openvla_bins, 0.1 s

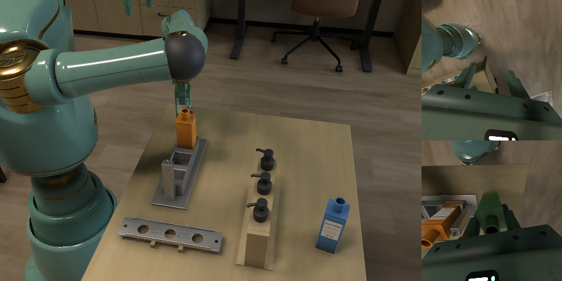R -81 -133 1152, 1 75 66, -1 -66 75, 44. L -221 -412 1211, -9 69 72, 71 -46 53, 68. Base. Camera 776, 0 -75 -66

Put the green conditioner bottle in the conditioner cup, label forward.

128 124 124 128 128 128 80 128 128 128 128 128 128 158 128 128 128
